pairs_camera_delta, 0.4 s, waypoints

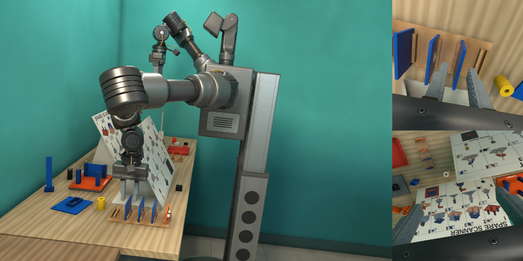R -182 -242 1404, -10 97 22, -4 22 -97, 110. L -226 226 1006, -10 97 23, -99 -11 2, 29. Base. Camera 546, 10 -97 -23

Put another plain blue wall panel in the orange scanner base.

R: position x=+0 y=+0 z=+0 | L: position x=-4 y=+23 z=+7 | base forward=+0 left=+0 turn_left=+0.0
